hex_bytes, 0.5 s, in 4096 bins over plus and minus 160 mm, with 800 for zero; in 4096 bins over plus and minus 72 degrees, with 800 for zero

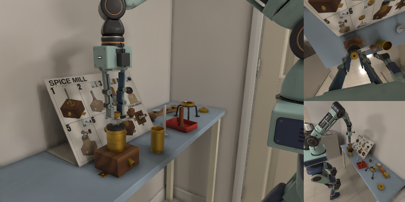R -108 170 602, 0 100 0, 63 0 78, 28. Base. Camera 357, 0 23 97, 100 -1 0

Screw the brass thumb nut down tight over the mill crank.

7EF80A8038027FBE7EDA0800800800
